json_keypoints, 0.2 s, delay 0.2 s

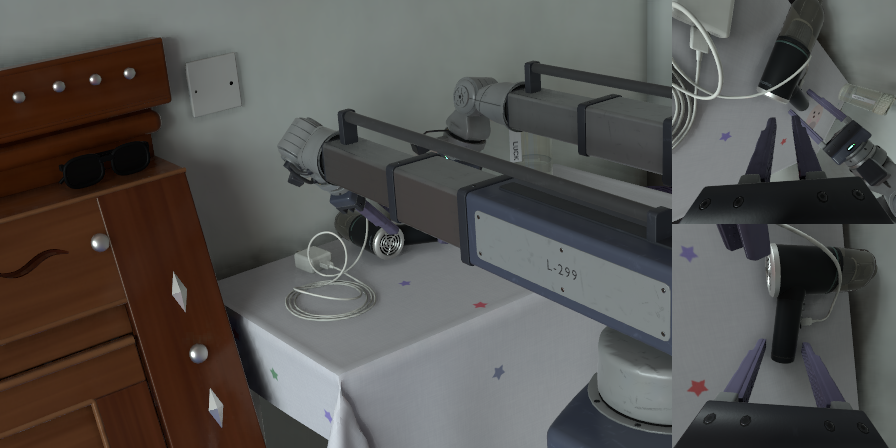R 786 -141 29, 27 20 -94, 94 -27 22, 52. L 760 -31 82, 12 -69 -72, 45 -61 65, 22. Camera -533 888 678, 79 -50 -35, -56 -82 -10
{"right": {"points": [752.6, -164.8, 141.6, 751.7, -131.1, 20.9, 819.5, -150.4, 36.6]}, "left": {"points": [746.0, 50.8, 167.9, 769.6, -44.2, 95.4, 750.6, -18.7, 68.0]}}

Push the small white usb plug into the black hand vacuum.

{"right": {"points": [751.6, -165.8, 182.7, 751.8, -131.4, 62.2, 819.4, -150.8, 78.4]}, "left": {"points": [745.7, 52.0, 209.4, 769.3, -43.8, 137.9, 750.3, -18.6, 110.2]}}
